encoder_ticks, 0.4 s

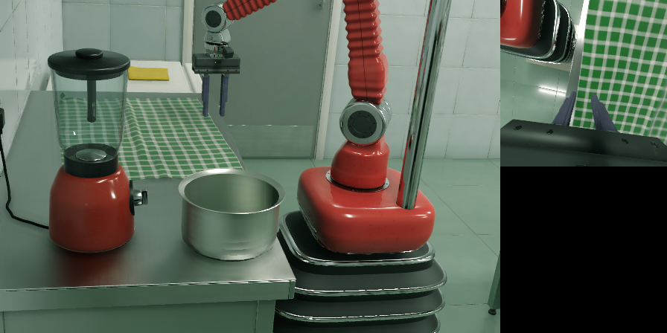R joints 29 5 117 0 58 -123, 402 -213 62, 0 0 -100, 100 8 0, 38. Camera 690 1697 693, -19 -90 -38, -98 18 7
2379,2105,3376,2044,2712,645,38

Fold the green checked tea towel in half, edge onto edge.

2380,2125,3407,2046,2663,644,38
